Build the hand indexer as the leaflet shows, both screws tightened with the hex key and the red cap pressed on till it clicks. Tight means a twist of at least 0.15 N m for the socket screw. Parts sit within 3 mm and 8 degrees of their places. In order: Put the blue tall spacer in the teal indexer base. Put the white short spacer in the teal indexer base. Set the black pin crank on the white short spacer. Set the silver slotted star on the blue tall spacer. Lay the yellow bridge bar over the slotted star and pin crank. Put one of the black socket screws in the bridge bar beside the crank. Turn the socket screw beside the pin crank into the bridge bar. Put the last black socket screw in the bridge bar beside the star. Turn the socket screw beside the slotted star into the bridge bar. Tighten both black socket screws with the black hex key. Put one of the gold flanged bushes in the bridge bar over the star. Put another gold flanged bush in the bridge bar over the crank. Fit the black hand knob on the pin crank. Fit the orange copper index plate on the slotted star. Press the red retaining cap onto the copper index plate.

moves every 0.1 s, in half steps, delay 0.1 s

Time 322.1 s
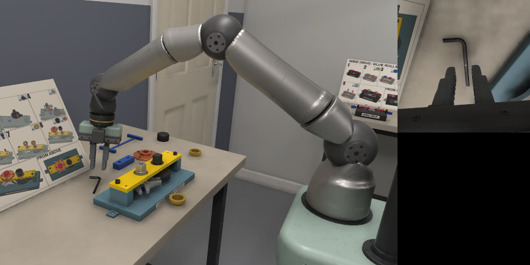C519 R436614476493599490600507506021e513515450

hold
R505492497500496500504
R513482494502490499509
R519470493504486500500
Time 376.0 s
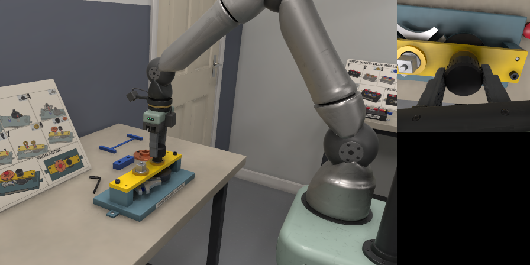C519 R478600481500600499529501596046e544487453

R500502500500494500500
R500502500500494500500
R500502500500494500500
R500502500500494500500
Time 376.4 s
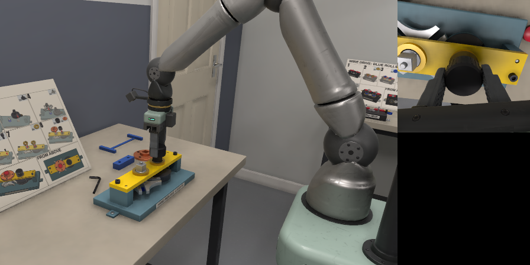C519 R478600481500600500525501597046e544487453

R500502500500492500500
R500502500500494500500
hold
hold
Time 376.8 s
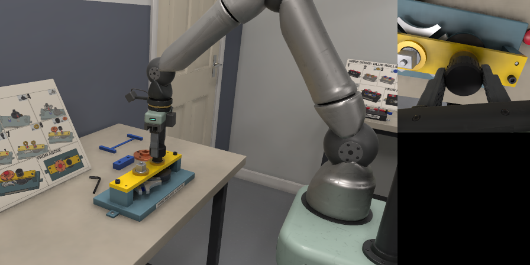C519 R477600481500600500520500598046e544487454

hold
R500500500500498500500
R500502500500494500500
R500502500500492500500
R500502500500492500500
R499502498500490500500
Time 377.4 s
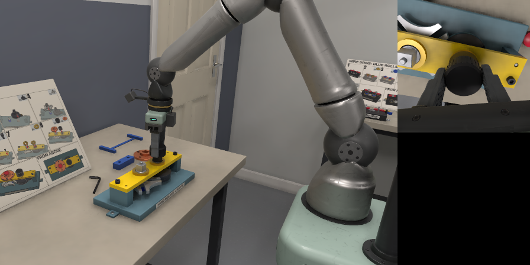C519 R477600481500600500517500599046e544487454

R499502498500490500500
R500502500500490500500
R500500500500490500500
R500502500500490500500
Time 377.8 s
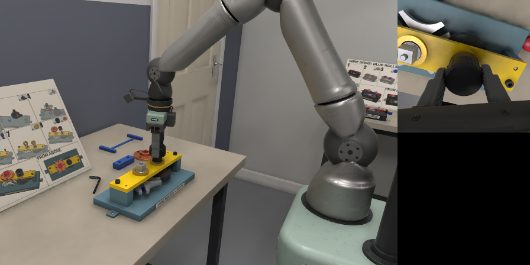C519 R477600481500600500509500600046e545487454

R500502500500490500500
R500502500499490498500
R500502500499490498500
R500502500500490500500
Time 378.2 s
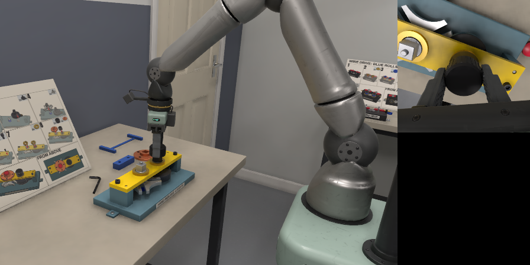C519 R477600481500600499502501600046e545487455

R500502500500492500500
R500502500500492500500
hold
R500502500500498500500
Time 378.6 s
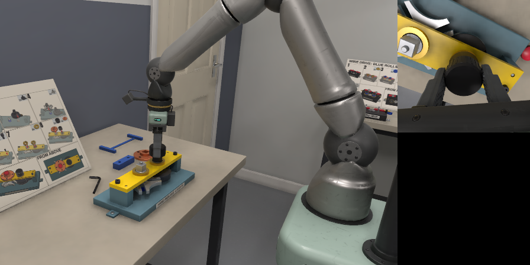C519 R477600481500600499495501600046e545487455

hold
hold
hold
R500500500500496500500
R500502500500492500500
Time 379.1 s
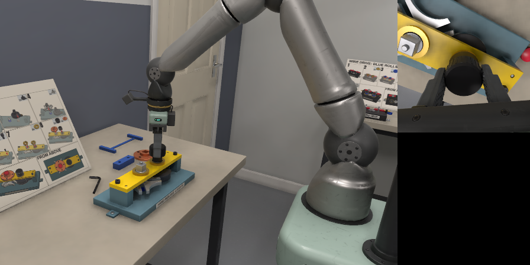C519 R477600481500600500494500600046e545487456

R500502500500490500500
R500502500500490500500
R500502500500490500500
R500502500500490500500
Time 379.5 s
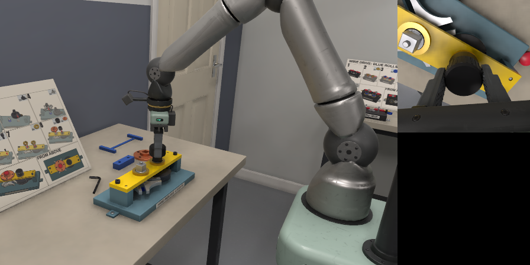C519 R477600481500600500486500599046e545487456

R500500500500490500500
R500502500500490500500
R500502500500490500500
R500502500500492500500
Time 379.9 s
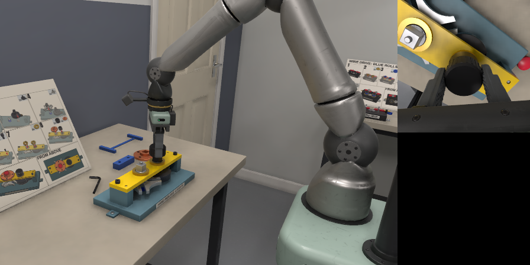C519 R477600481500600500478500598046e545487457

R500502500500492500500
R500502500500490500500
R502502499500490500500
R502502499499492498500
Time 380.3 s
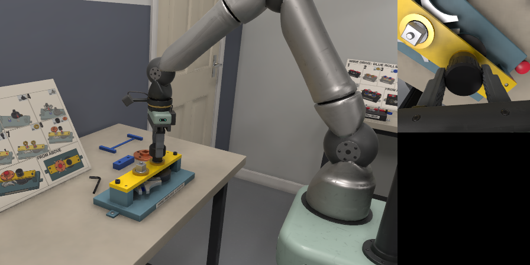C519 R477600481500600500471500596046e546487457

hold
R500502500500498500500
hold
hold
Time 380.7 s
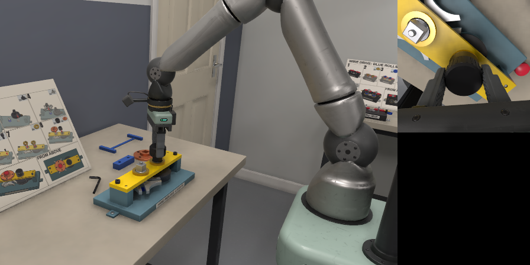C519 R477600481500600499468501595046e546487457

hold
R500500500502496499500
R500502500502492499500
R500502500500492500500
R500502500500492500500
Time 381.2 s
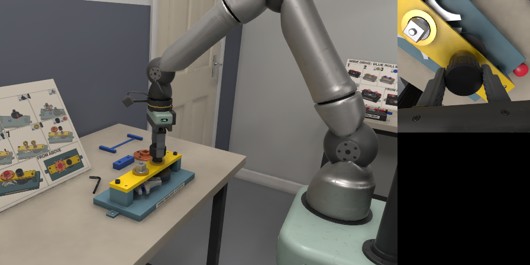C519 R477600481500600500465500594046e546487457

R500502500500492500500
R500502500499492498500
R500500500499492498500
R500500500500492500500
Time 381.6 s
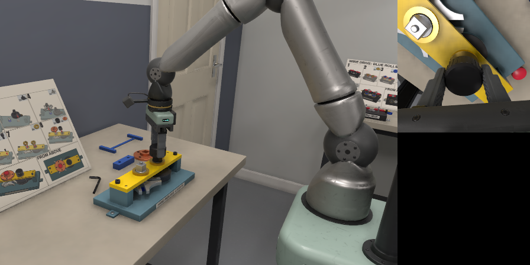C519 R477601481500600500459501591046e546487458

R500500500501492502500
R500502500500492500500
R500502500500492500500
R500502500500492500500
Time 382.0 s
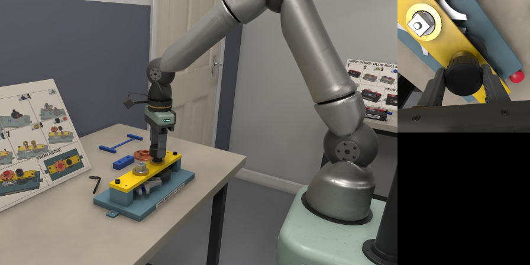C519 R477601480500600500454500589046e546487458

R500502500500492500500
R500502500500490500500
R500502500500490500500
R500502500500492500500
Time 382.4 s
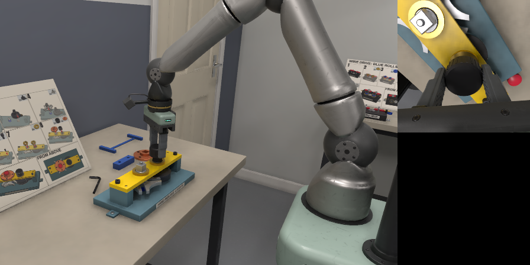C519 R477601481500600500449500586046e546487459

hold
hold
hold
R498504501
R498508501
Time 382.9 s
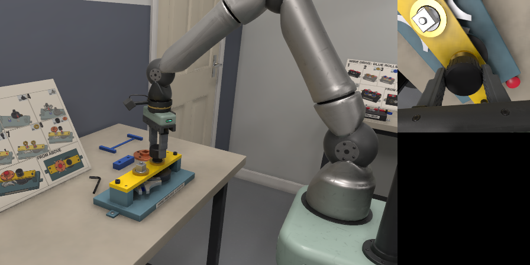C519 R477601480500600500445500583046e546487459

R500510500
R500510500
R500510500
R500508500
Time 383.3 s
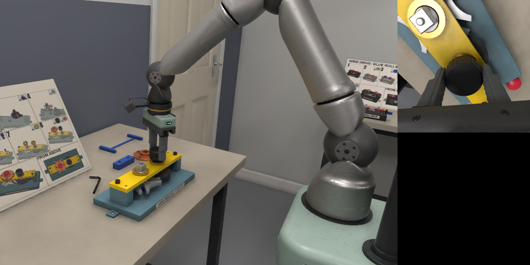C519 R477603481500600500445500583046e545488460

R500506500
R500504500
R500502500
R500502500
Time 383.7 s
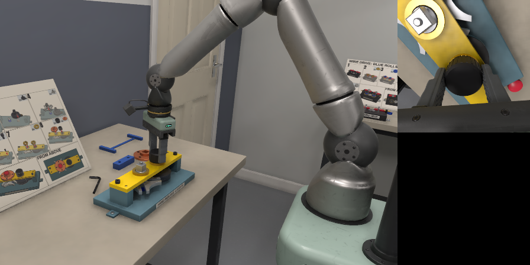C519 R477605481500600500445500583046e544488460

R500502500
R500504500
R500506500
hold
R500500500
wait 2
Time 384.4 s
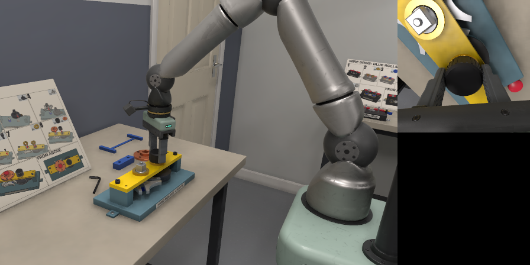C519 R477605481500600500445500583046e544489460

hold
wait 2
R500500500500506500500
R500500500500510500500
R500500500500508500500
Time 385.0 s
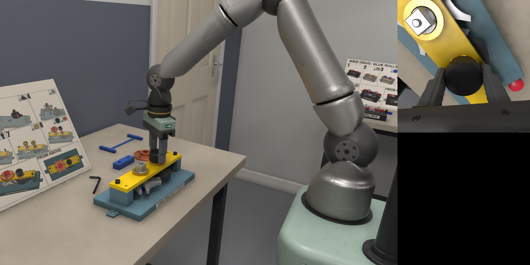C519 R477605481500600499447501585046e544489460

hold
hold
R500500500500500500514
R500500500500500500511
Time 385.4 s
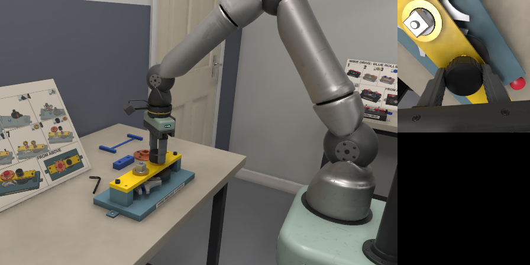C519 R477605481500600499449501586047e544488460

hold
hold
hold
hold
hold
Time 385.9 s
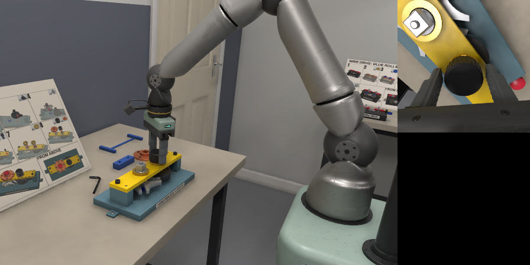C519 R477605481500600499449501586057e544488460

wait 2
R500490500
R502478499500500500503
R503464501
R500458504500502500500
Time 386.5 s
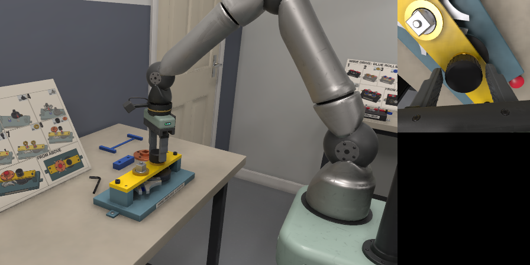C519 R477603481500600499449501586057e545488459

R494470520500514500500
R490490537500526500500
R487500548500532500500
R488500549500534500500
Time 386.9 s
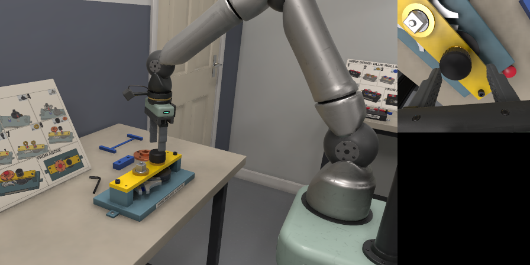C519 R476596485500600500458500591060e547487459

R486504550500534500503
R484512554500534500500
R483514557500532500500
R483512557500532500500
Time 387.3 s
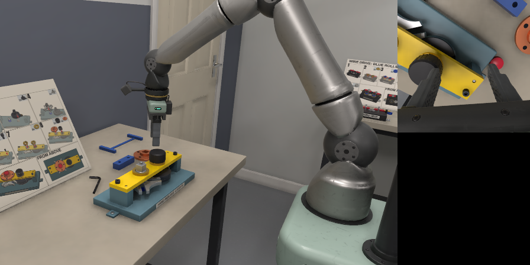C519 R473597496500600499484501599063e542491463

R482512555500534500500
R485512556500534500500
R484514559500532500500
R484516559501532502500
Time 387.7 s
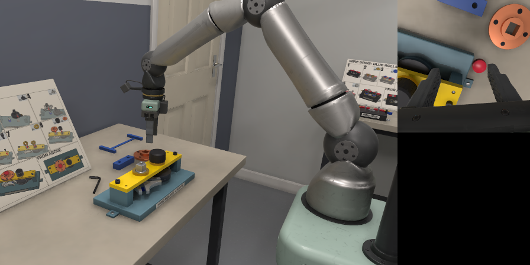C519 R470600507500600499506501600063e537497468

R484530552502530499500
R488542545500524500500
R485546542501522502500
R485542542501522502500
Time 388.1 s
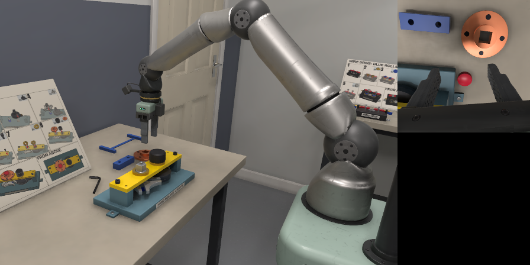C519 R466607521500600499531501595063e531505474

R486540534500520500500
R491536531500516500500
R495526522501512502500
R497518514501508502500
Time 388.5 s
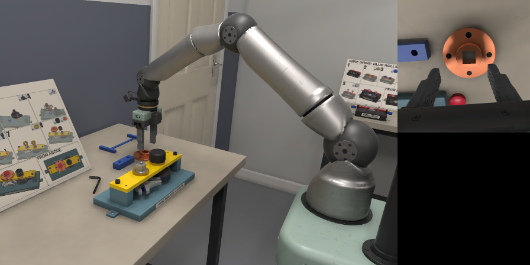C519 R464616529500600499545501589063e526514479

R497508507500504500500
R499502503
hold
hold
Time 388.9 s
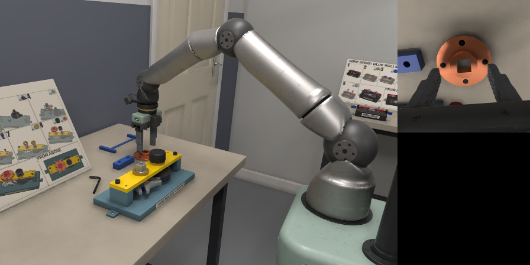C519 R463618531500600499549501587063e525517481

R500500500500500500497
R500504500
R498508501500500500496
R498510501
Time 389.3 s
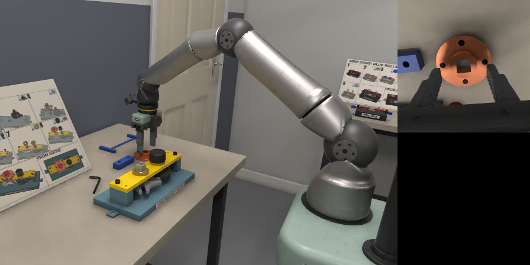C519 R463618531500600499549501587060e525517481

R498510501
R500510500500500500496
R500512500
R500512500
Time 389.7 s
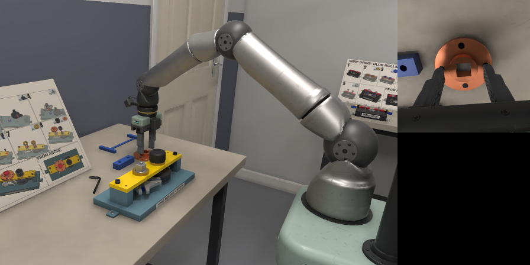C519 R463621531500600499549501587052e525518481

R498512501
R498508501
R498506501
R498504501502500499497
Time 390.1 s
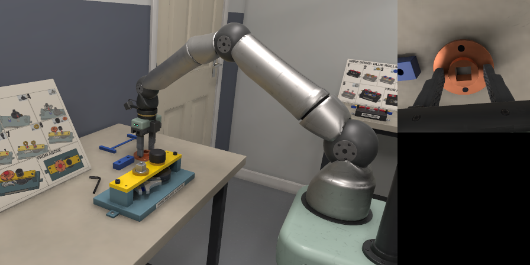C519 R463623531500600499549501587052e524519482

R500502500502500499497
hold
hold
hold
hold
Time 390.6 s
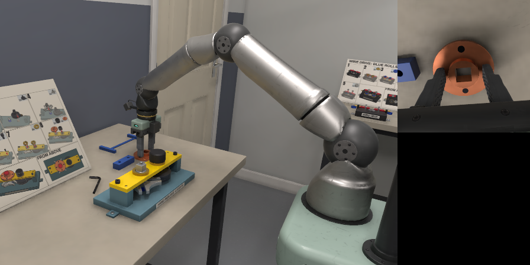C519 R463623531500600500549500587049e523520481

R500500500500500500496
R500502500
R500502500500500500460
R500502500500500500460
